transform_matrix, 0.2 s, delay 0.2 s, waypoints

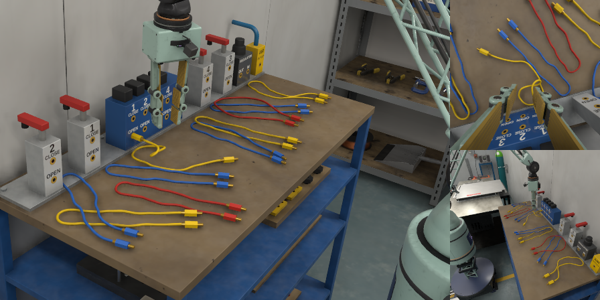R 790 -10 129, 2 0 -100, 41 91 1, 40. Base. Camera -28 1145 823, 42 -77 -48, -85 -52 9
matrix: -0.911 0.411 0.018 0.790 0.411 0.912 0.003 -0.010 -0.015 0.010 -1.000 0.129; gripper: 0.040
base: 0.000 0.000 0.000

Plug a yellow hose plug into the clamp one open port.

matrix: -0.415 0.910 0.003 0.737 0.910 0.415 0.002 -0.045 0.000 0.003 -1.000 0.125; gripper: 0.049
